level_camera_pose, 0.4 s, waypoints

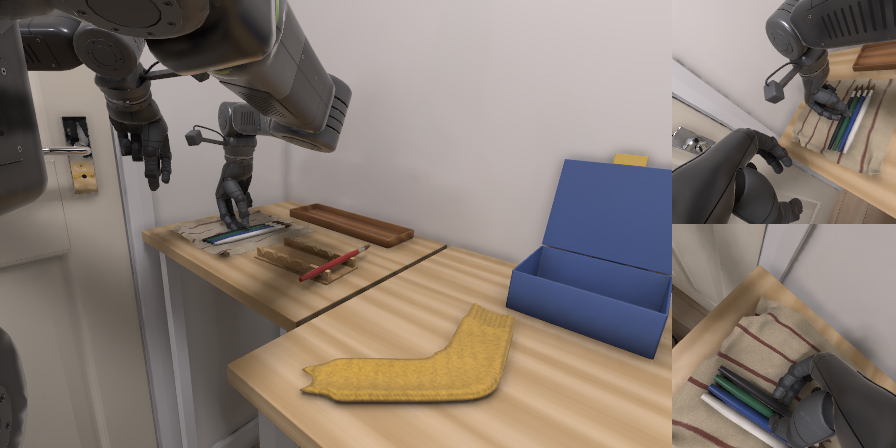R -201 253 780, 37 87 -33, -63 50 59, 17, tips 15 30 125, 24 62 125, 7 62 125, -10 41 63, -22 40 57. L -296 125 620, 0 100 0, 26 0 -97, 38, tips 15 -20 125, 24 -73 126, 6 -73 125, -10 -41 66, -22 -39 59. Base. Camera 273, 1 30 95, 100 -3 0
R450563445537587467437550559017t500500500i500500500m500500500r500500500l500500500 L426531405500600500526500403038t500500500i500500500m500500500r500500500l500500500 B500500500

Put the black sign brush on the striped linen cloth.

R451560444537587467436549559020i500504501m500503501r500500503l500500502 Lm500499500r500501500l500500499
